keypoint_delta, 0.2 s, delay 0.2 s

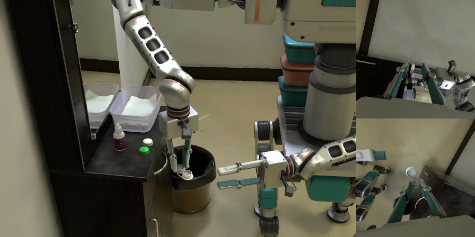R -17 826 1043, 0 100 1, -90 0 -44, 26. L 110 841 989, -97 0 -24, 0 -100 0, 40. Camera 864, -2 54 84, 100 3 0

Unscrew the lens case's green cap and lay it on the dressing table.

R405498541495500473502500524 L500500500
